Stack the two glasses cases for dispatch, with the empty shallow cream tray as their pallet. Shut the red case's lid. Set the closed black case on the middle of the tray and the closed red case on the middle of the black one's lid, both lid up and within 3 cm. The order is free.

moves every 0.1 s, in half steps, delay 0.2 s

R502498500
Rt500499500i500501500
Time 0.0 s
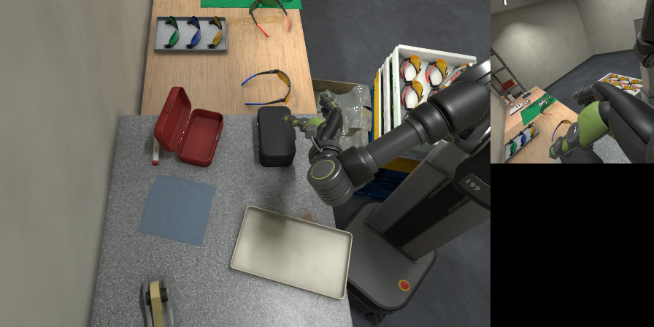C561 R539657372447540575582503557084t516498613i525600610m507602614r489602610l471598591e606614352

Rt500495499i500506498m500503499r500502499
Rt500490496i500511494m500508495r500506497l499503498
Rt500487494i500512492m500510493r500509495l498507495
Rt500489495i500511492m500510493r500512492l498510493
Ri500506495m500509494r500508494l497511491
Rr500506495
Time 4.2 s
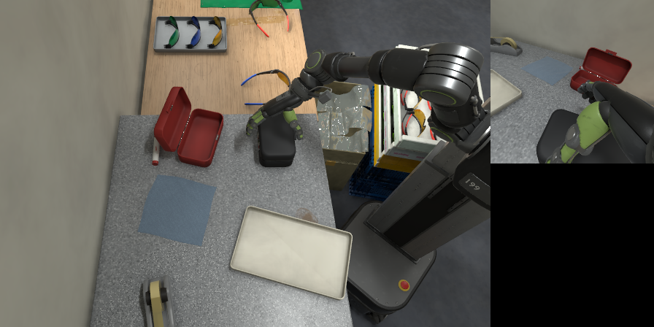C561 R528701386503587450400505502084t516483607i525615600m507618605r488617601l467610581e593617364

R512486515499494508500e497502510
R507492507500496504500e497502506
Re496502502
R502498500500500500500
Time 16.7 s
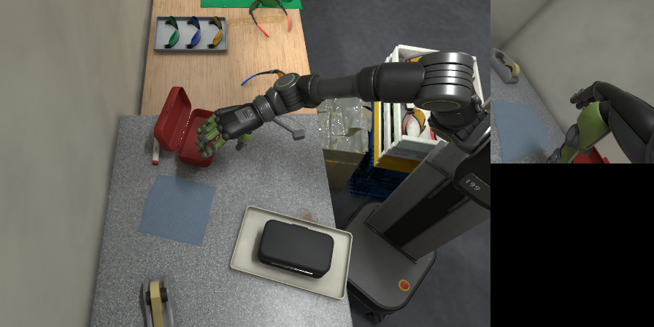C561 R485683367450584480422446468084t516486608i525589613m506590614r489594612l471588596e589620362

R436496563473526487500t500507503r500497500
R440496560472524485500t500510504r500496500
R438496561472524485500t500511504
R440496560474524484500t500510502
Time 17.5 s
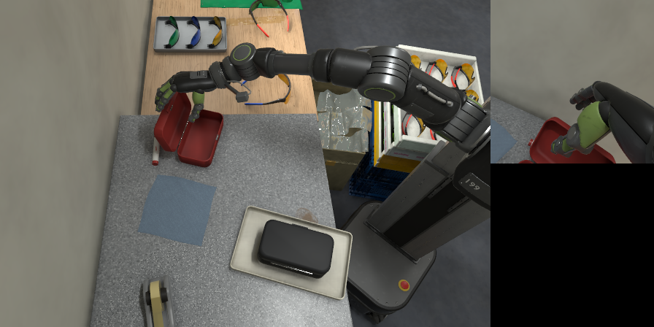C561 R460683391458584465409460512067t517505613i525588613m506588614r489588612l471588595e573639380

R483496516t500502500i500510497r500501500l500502499
R496496504t500507500i500506499m500498500
Rt500503500i500506498m500499500r500499500l500501500
R504498498500502500500i500498501l500499500
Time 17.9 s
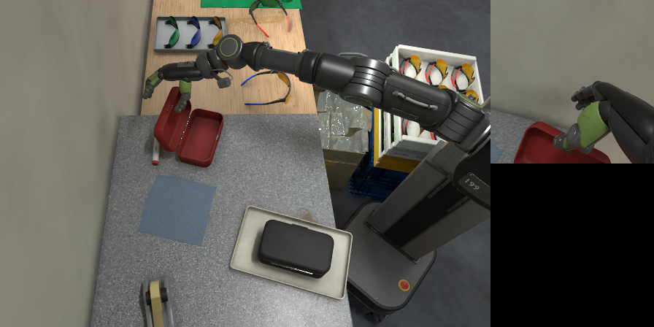C561 R455683396459583461409465520066t517510613i525598610m506588614r489589612l471592594e570647384

Ri500491502m500501500
R502498500500500500500t500502500i500499500m500501500l500496502
Rt500508500i500499501m500499500
R504500500t499500500i500499500m500501500
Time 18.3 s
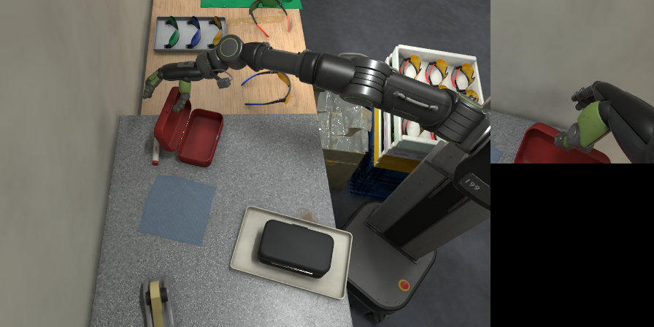C561 R455683396459583461409465521061t517513613i525593612m506588614r489588612l472588595e570647384

Ri500496501m500501500
R504500498t500496500i500495501m500501500
R504514498i500497501
R504534500i500499500
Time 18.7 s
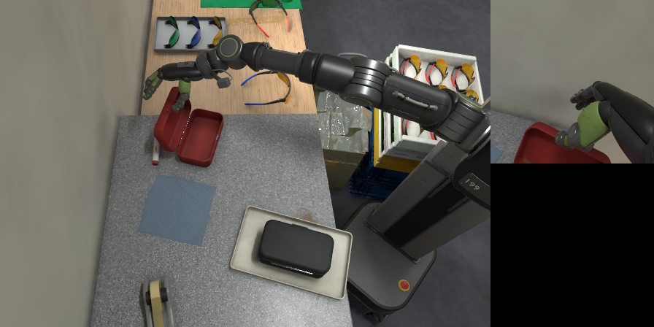C561 R455683396459583461409465521058t516514613i525589613m506588614r489588612l472588596e570648384

R504548502
R504552502
R504548500
R504542500t500502500i500502500m500498500l500498501e494526501
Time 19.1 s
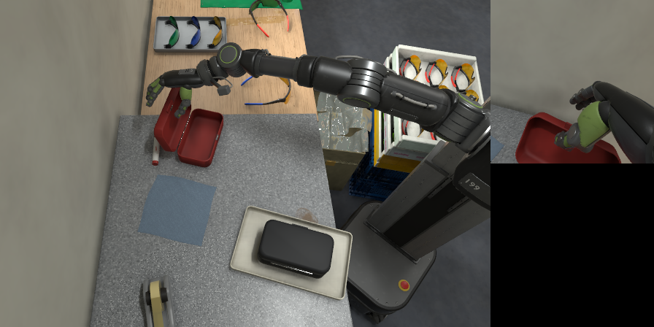C561 R455692396459583461409465521058t516513613i525587613m506588614r489588612l471588596e569650385

R500526500t500508500i500497501m500492500r500494500l501493502
R498510500t500512500i500492501m500488500r500490500l501489503
R494500501t500511500i500490501m500488500r500490500l500490502
R494500501t500510500i500490501m500488500r500489500l500490502
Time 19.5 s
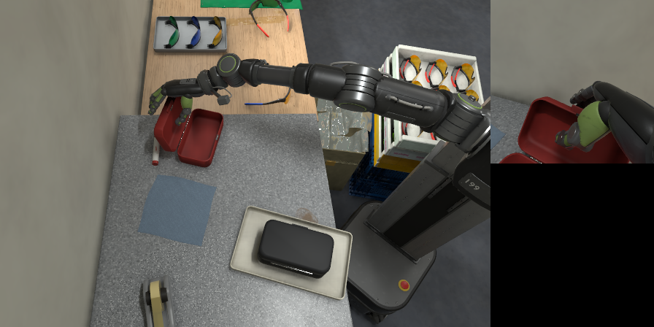C561 R455698396459583461409465521048t516519613i525585613m506581614r489582612l472581598e568655385

Rt500510500i500490500r500488500l500491501
Ri500489500m500495500r500494500l500498500
Rt500504500i500494500m500496500r500495500l500497500
Rt500504500i500495500m500495500r500493500l500498500
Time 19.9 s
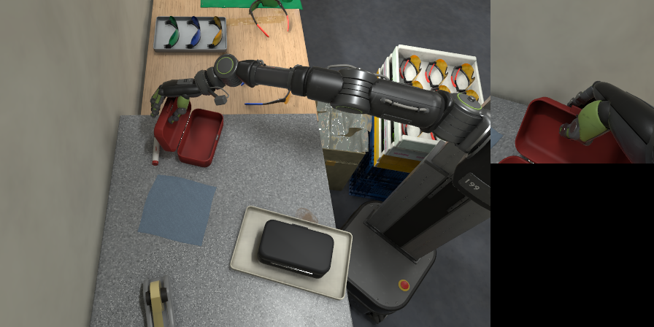C561 R453699396459583461409465521022t516532614i525570614m506569614r489570612l472571599e568658386

Rt500505500i500495500m500494500l500501500
Rt500505500m500494500r500493499l500499500
Rt500505500i500501500m500495500
R504498500t500504499i500499500m500499500r500497500l500495500
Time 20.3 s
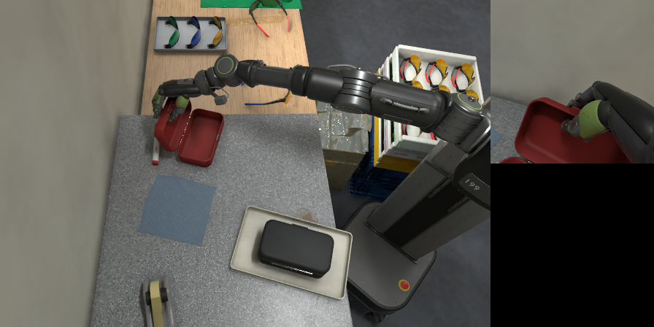C561 R453699396459583461409465521014t516535614i525566613m506563615r489563612l472570599e568658386

Rt501508497i500497500m500500499l500491500
Rt501512496i499494499m500499499
Rt501511496i499494499m500499499l500497500
R504496500500502502500t501512496i499493499m500498500r500498500l500502500
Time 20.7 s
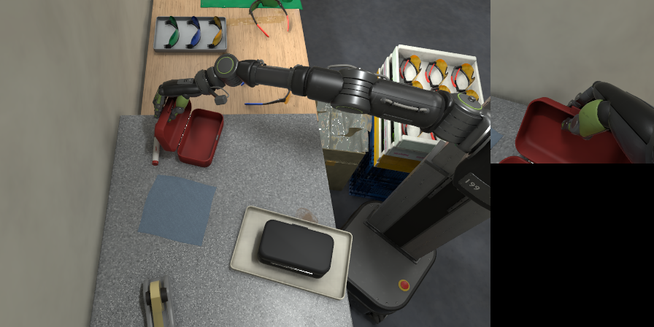C561 R453699396459583461409465521010t517537613i525565613m506561614r489560612l472563599e568658386

R510494499501502506500l500502500
R516488496503500510500m500499500l500502500
R523484494503500514500t501510496l500503500
R529484491504500518500
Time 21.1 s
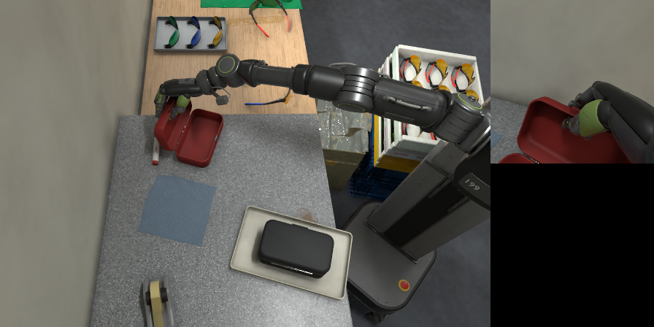C561 R455698396457582462410462521007t516539613i524564613m506560614r489558612l472564599e568653385

R533488489504498522500
R533492489507498527500
R533494491509498531500l500502500
R533496491512500535500
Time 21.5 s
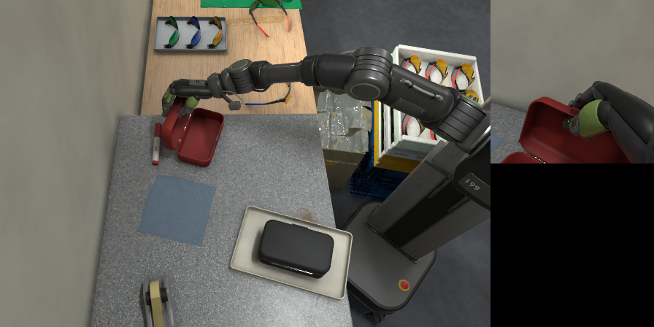C561 R461695395442573464418445519006t516540612i524564613m506559614r489558612l472567599e572642387

R531498493510500537500t501508498l500503500
R528502495507500531500t501504499i500497500l500501500
R520504496504500516500t500501500i500499500l500499500
R512504497t500499500i499500500m500501500r500501500
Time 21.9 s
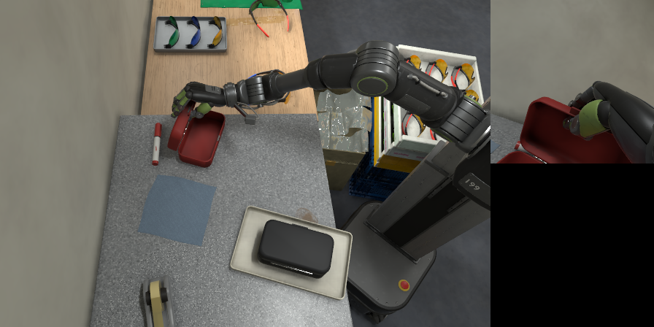C561 R466695394428561468432428516007t516539613i524565613m506559614r489558612l472570599e573640386

R510504497i500501500m500502500r500502500l500501500
R510504497500500498500t500501499i500499500m500501500r500501500l500499500
R510502497499500492500t500501499i501500500m500501500r500501500l500501500
R512502495496498484500t500497499i500504500m500504500r500504500l500503500
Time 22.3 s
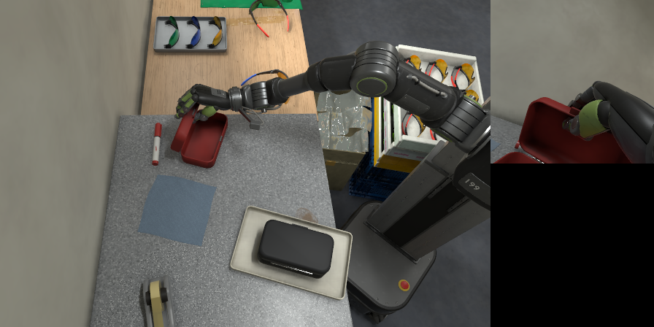C561 R468696393427560469433427516009t516538613i524566613m506561614r489559612l473569599e573640386

R516498494494498477500t500488500i500512500m500513500r500512500l499510499
R521496494493500471500t500492501i500507501m500507501r500510500l500505500
R529492493493500467500t500490501i500510500m500510500r500512500l500507499
R537494492491500467500t500496501i500505500m500504500r500507500
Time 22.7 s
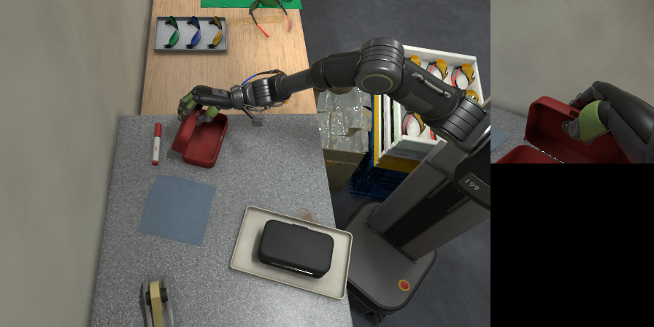C561 R471697392437569466423439518024t516530612i524572614m506570614r489568612l472576599e576635385

R543496492491500467500t500492500i500508500m500509500r500509500l500508498
R545500489491498467500t500495500i500504500m500505500r500505500
R543500490491498467500t500491500i500508499m500509500r500509500l499507498e521472494
R541500490491498467500t500495500i500504500m500504500r500504500e514480482
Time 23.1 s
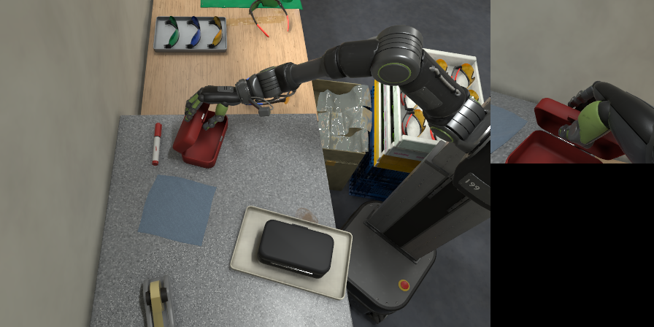C561 R480697390457581459410463521041t516522613i524580614m506578614r489579612l472583597e581627385

R539502490493500467500t500491500i500508499m500508500r500508500l499507498
R537506490493500467500t500495500i500504499m500504500r500504500
R535506492491500467500t500491500i500508498m500509500r500508500l500507497
R531512493491498473500t500496500i500504499m500504500r499503500l500504498
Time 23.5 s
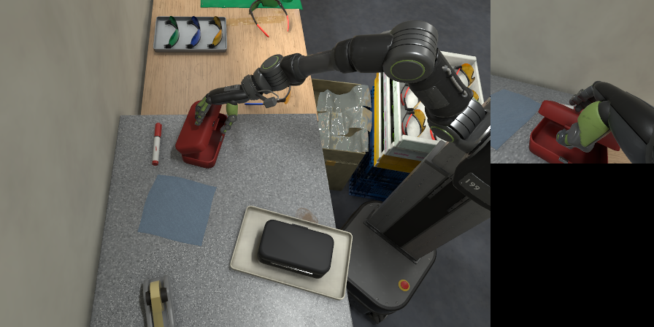C561 R487697388475586455404484523055t516515613i525587613m506585614r489586612l472589595e584623381

R529516493t500492500i500508499m500508500r499507500l499506497
R514512497500500496500t501493500i500506499m500507500r500506500l499505497
R486496501t501489500i500509497m500511500r500509499l499507496
R459486508t500486497i500512494m500513497r500511496l498510493
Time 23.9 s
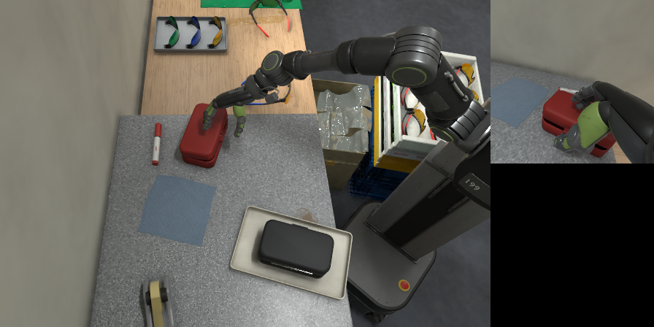C561 R493700387485586452403496523072t516507613i525595611m507594614r488595612l471595592e584623378

R443490512t500483494i500515492m500515494r500518491l497512491
R443498514t500483494i500514491m500513493r500515491
R451506513i500509494m500511493r500509494l498506494
R465506508r500505496
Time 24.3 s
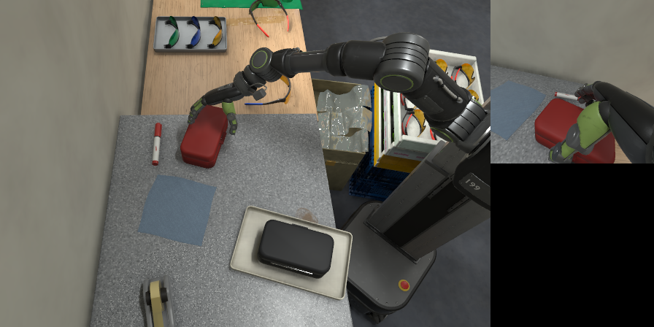C561 R482699390486587452403497522084t516489609i525610603m507610609r489612605l468608583e578630379

hold
R498498500m500502499
hold
Ri500501500
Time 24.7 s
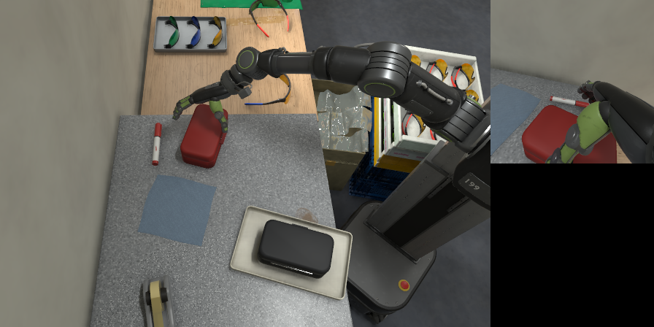C561 R477700391486587452403496522084t516483607i525615600m507617605r488616601l468609582e575634380

R504502500
R512514497500502500500
R519528494500504500500
R517534492500504500500
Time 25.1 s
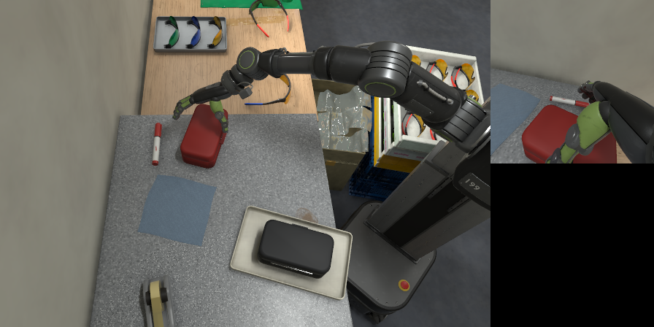C561 R478701391485587452403496523084t516483607i525616600m507617605r488617601l468609582e576634380

R510536495
R504534500e490518505
R502532500e490518503
R502518500
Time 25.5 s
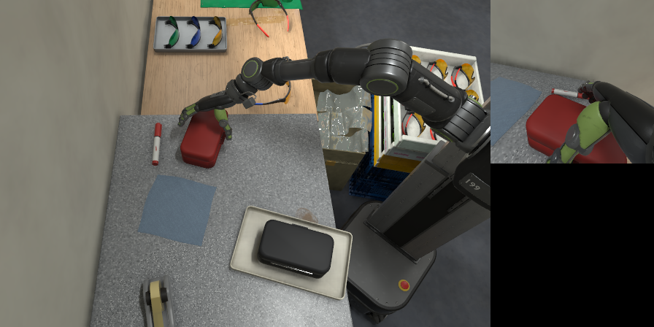C561 R480709390485587452403496525084t516483607i525616600m507617605r488617601l468609582e575635381

R504510500
hold
Rt500503500i500496503m500498502r500498502l500499501
Rt500508503i500490507m500492506r500492505
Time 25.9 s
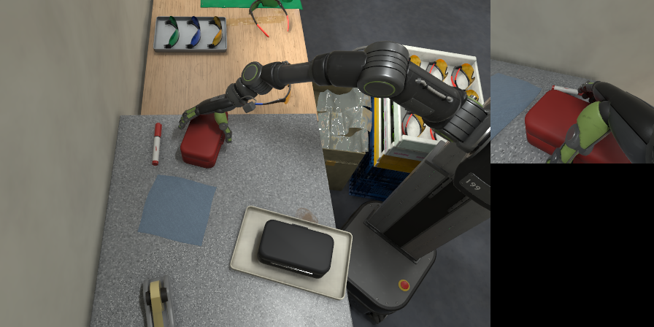C561 R480711390484587453403495524084t516483607i525616600m507617605r488617601l468611580e575636382

Rt500512505i500486509m500488508r500488508
Rt500511505i500485507m500487507r500494504
Rt500507503i500486506m500487505r500501499
Rt500498499i500499500m500487502
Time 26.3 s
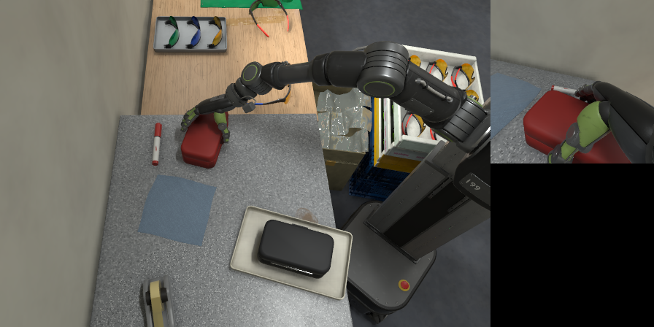C561 R480711390484587453403495525084t516493611i525602609m507605613r489611605l468610581e575636382

Rt500494497i500499500m500502499r499496502l500499501
Rt500502500i500498501r500498501
Rt500507502i500495502m500501500r500497501
Rt500501500i500498501m500501500r500499501
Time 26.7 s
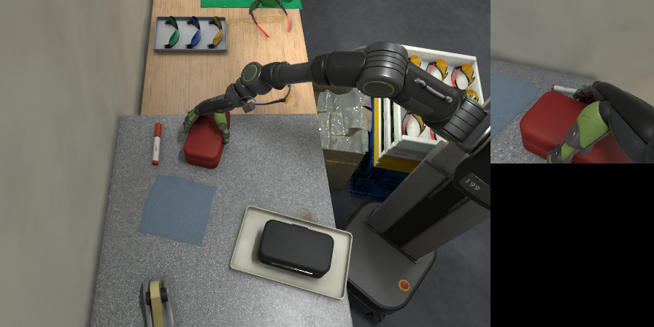C561 R480711390484587453403495525084t516490610i525601609m507604613r489609606l468610581e574636382

Rt500504500i500494502m500495502r500501500
Rr500501500
R504500498t500505500r500497501
R504480498t500506501i499493502m500497500l500499501
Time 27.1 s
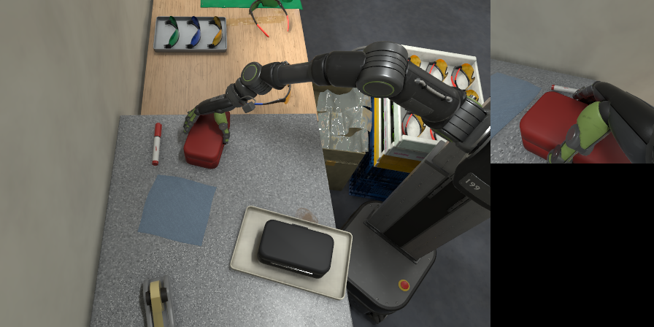C561 R480711390484587453403495525084t516491610i525600610m507600614r489610606l468610581e574636382

R504454498t500507501m500496500r500498501
R502436498t500509501i499492502l500499501
R504438498
R504460500t499510502i500490503m500495501r500498501
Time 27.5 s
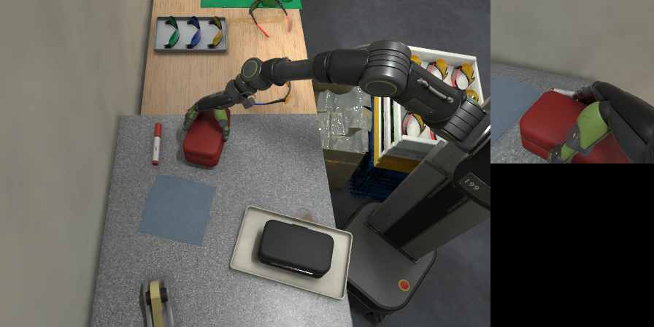C561 R480702390484587453403496525084t517493610i525600610m507600614r489608606l468608583e576633380

R502484500
Rt499511501i500489503m500494501
hold
hold
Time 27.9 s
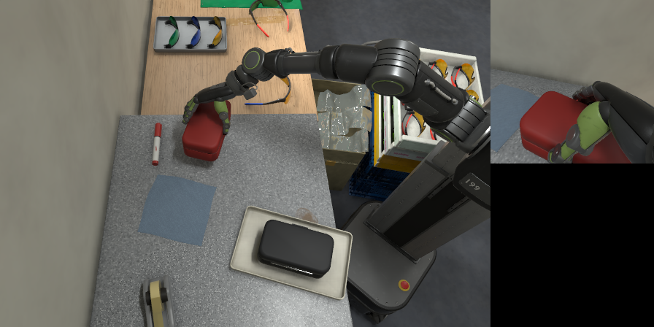C561 R480699390485587452403497525084t516493611i525599610m507600614r489607607l468608583e577631379

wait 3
R502496498
hold
hold
R504498500
hold
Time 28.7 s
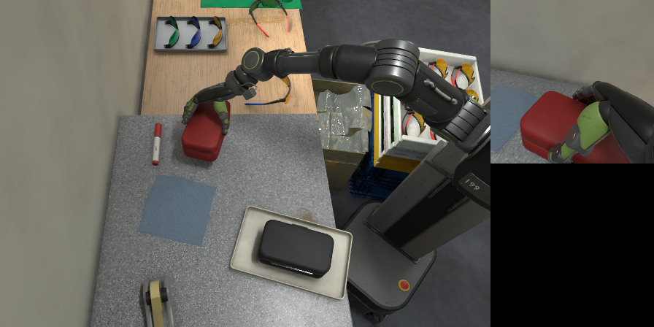C561 R480699390485587452403497525084t516493611i525600610m506600614r489607607l468608583e577631379

R507488493500496500500
R518470478500488500500
R530452463500480500500
R543440447500472500500
R548442441500466500500e526468483
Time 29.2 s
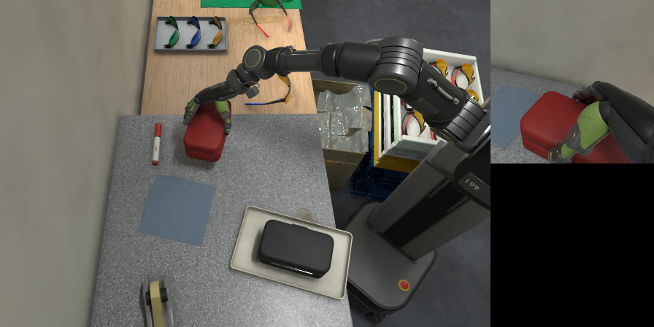C561 R484693385489587451401497515084t516493611i525600610m506600614r489607607l468608583e580627378

R550454437500462500500e524474483
R550472437500462500500
R550482435500462500500
R550490435500460498500r500498501l500499501
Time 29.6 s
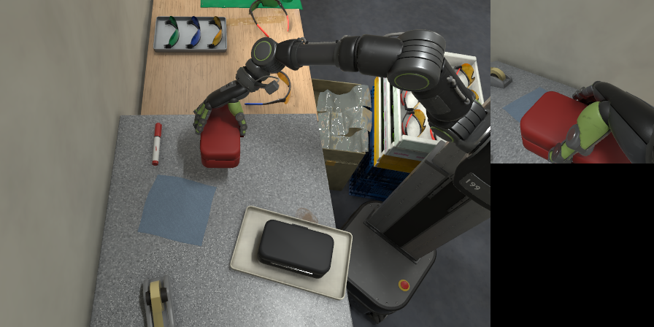C561 R493685374500587450400496493084t516493611i525600610m506600614r489607607l468608583e586621375

R550494435500460498500
R550498437500462500500
R550498437500464500500e509494489
R550498435500462500500e507496485
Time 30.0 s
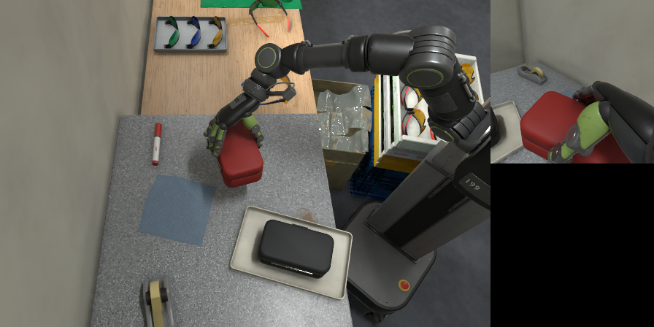C561 R503684360514587452406496466084t516493611i525600610m506600614r489607607l468608583e589618374

R548498435500462500500e503498488
R548498437500462500500e503498490
R550498437500462500500e503500488
R552498435500462498500e503500486
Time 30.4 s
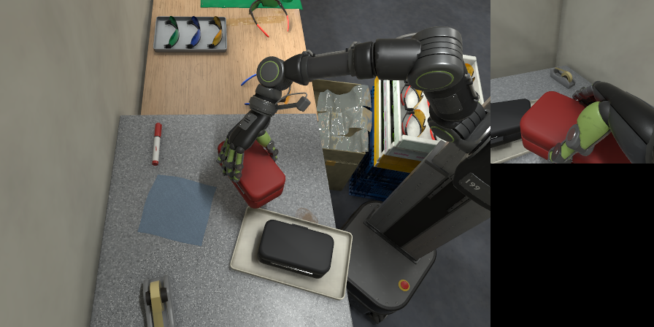C561 R513684347526587458419496442084t516493611i525600610m506600614r489607607l468608583e590617371

R550498437500464498500e502500484
R550498435500464500500e500502484
R548498437500464500500e500504482
R548496437498464500500e500504480
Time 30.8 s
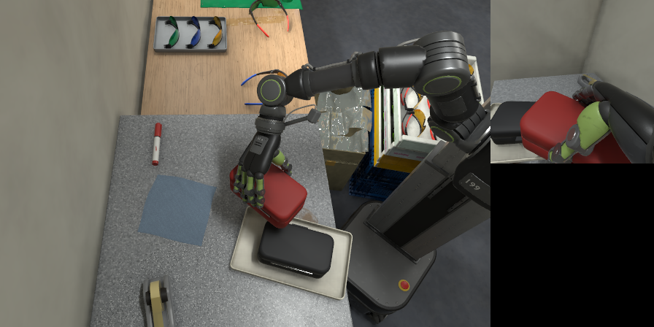C561 R524684334537587467437497422084t516493611i525600610m506600614r489607607l468608583e591617367

R550498437498464500500
R550502435500464500500
R552508435500468500500
R547518443500476500500
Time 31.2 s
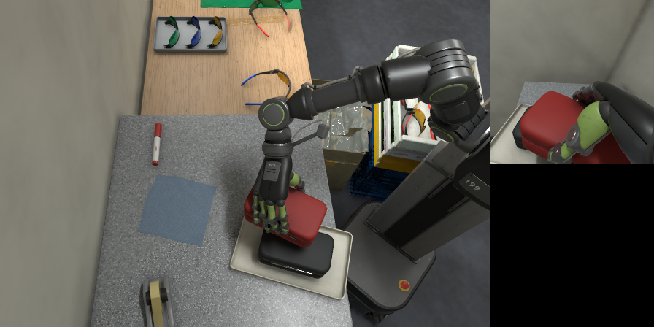C561 R535685319545587478462497407084t516493611i525600610m506600614r489607607l468608583e591618363

R538526456500484500500
R525530471500492500500
R511530487e495510486
R504520498t499510501i499490503m501493501r500497501
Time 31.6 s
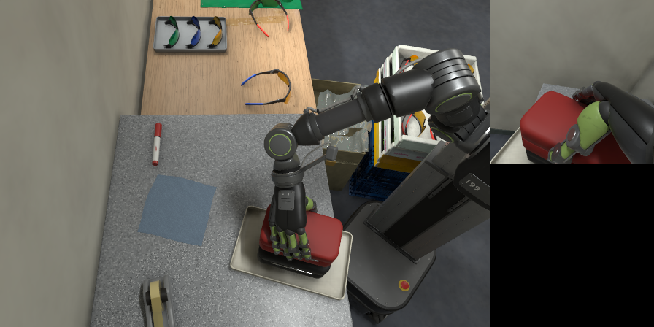C561 R541690312547587483472497404084t516493611i525600610m506600614r489607607l468608583e591619359

hold
hold
R502504500r500499500l499499501
hold
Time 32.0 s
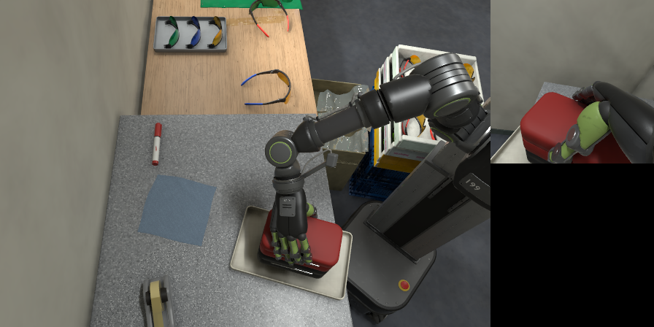C561 R541692311547587483472496404084t516493611i525599610m507600614r489606607l468608583e591620358

hold
R502498498500500500500t499510500r499501500
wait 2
R502500500t499509500r500497501
R502498500500500500500
hold
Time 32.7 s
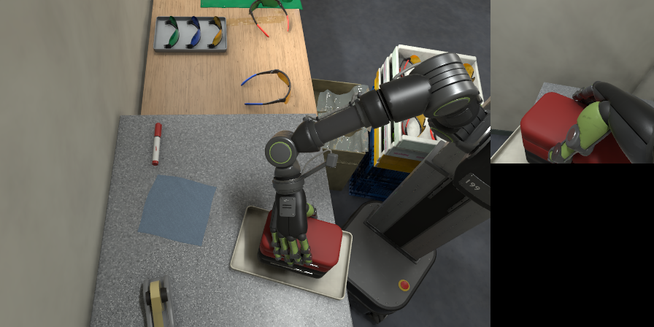C561 R541692311546587482472495404084t516493610i525599610m507600614r488606607l468608583e591620358

Rr500501500
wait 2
Rt499505501i499495502m500496501r500499500
Rt500501500i500499500m500499500l500499500
Rt500499500i500501500m500501500r500500499l500501499
Rt500499499i500501500m500502500r500502499
Rt500498498i500502499m500502499r500503498
Rt500497498i500502499m500502499r500504498l499502498
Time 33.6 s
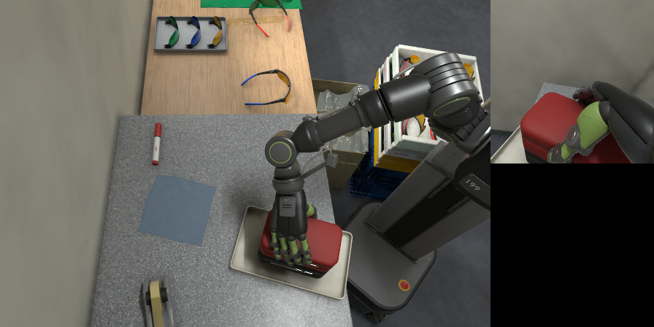C561 R541692311546587482472495404084t516492610i525601609m506602614r488607606l468608583e591620358

Rt500491497i500512493m500511494r500507495
Ri500518488m500513492
Rt500495499i500515490r500505497
Ri500508494m500506496
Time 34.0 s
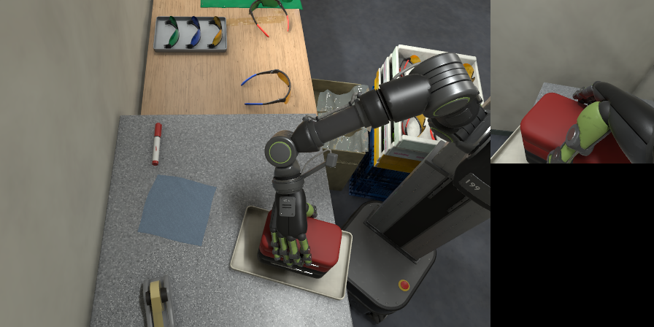C561 R541692311546587482472496404084t516484607i525610605m507611609r488614602l467610581e591620358

Ri500501499m500503498
hold
R504490500
R504470502502500498500i500499500
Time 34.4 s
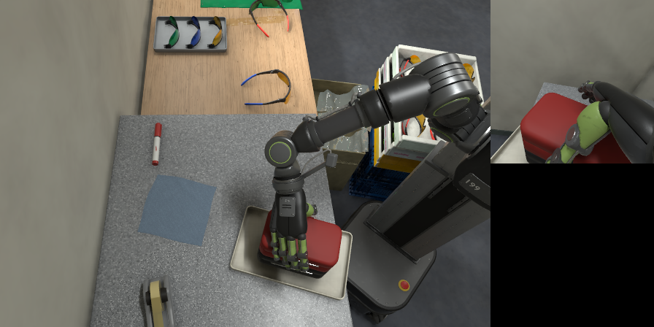C561 R541692311546587482472496404084t516483607i525616600m507617605r488617600l467610581e591620358

R501450508
R496436520
R492434541
R484440562
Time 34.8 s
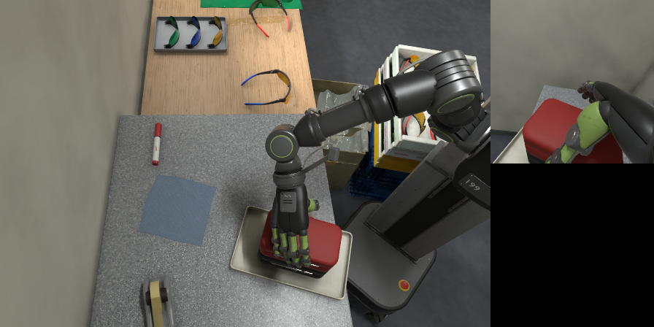C561 R541682314547586483472497404084t516483607i525615600m507617605r488617600l467610581e593618360

R479448574e497494528
R478454579e493498529
R483460568e493502529
R487468554e492504525
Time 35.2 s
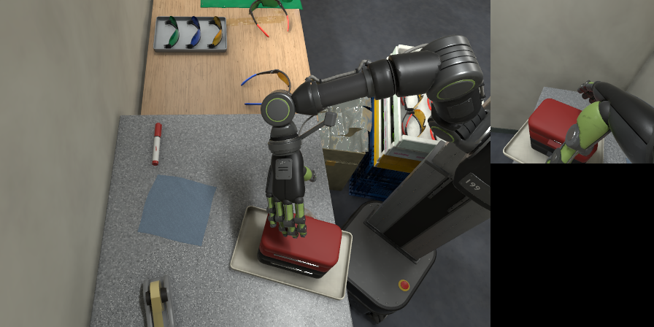C561 R537672327547587483471496404084t516483607i525615600m507617605r488617600l467610581e593616366

R493478535
hold
hold
hold
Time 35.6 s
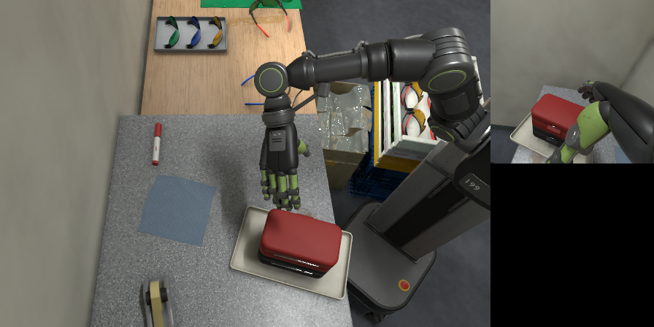C561 R534668335547586483472496404084t516483607i525615600m507617605r488617600l467610581e592616370

hold
R502498500
hold
hold
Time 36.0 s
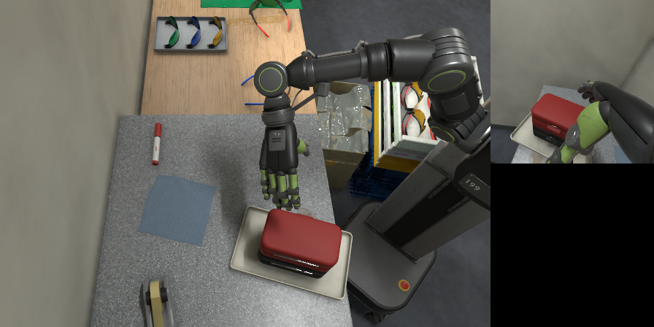C561 R534668335547586483472497404084t516483607i525615600m507617605r488617600l467610581e592616370

hold
hold
hold
hold
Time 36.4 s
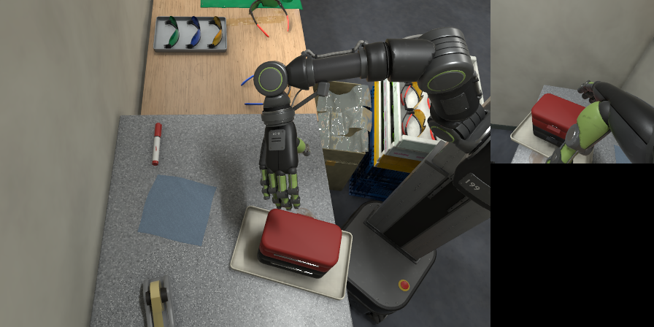C561 R534668335547586483472497404084t516483607i525615600m507617605r488617600l467610581e592616370

hold
